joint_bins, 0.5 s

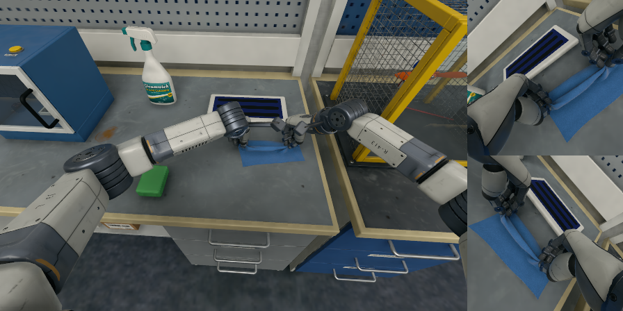R joints 61 42 -68 80 -112 51 -172, 558 -146 849, -3 7 -100, 89 46 0, 0, tips 16 43 122, 21 56 124, 4 58 124, -12 53 122, -28 56 109. L joints 64 17 -75 80 34 -71 63, 549 -1 848, 0 -5 -100, -100 4 0, 0, tips 16 -45 121, 22 -58 125, 4 -56 124, -12 -53 121, -28 -55 109. Torso joints 551. Camera 116 4 1336, 62 4 -78, 6 -100 0

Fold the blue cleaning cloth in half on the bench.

137 128 109 120 139 115 124 0 128 128 128 128 128 128 128 128 128 128 128 128 128 128 128 126 126 127 123 126 130 129 0 128 128 128 128 128 128 128 128 128 128 128 128 128 128 128 129
